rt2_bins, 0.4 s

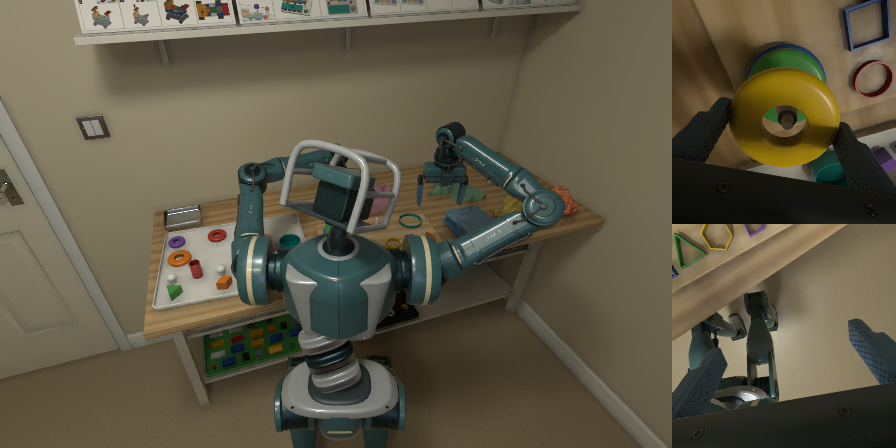R 285 -304 289, 0 0 -100, 0 -100 0, 110. L 487 3 138, 0 0 -100, -95 32 0, 91. Base. Camera -686 -4 909, 81 1 -59, 1 -100 -1

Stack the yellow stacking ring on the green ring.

0 128 128 128 128 128 128 0 128 128 105 128 128 128 57 128 128 128
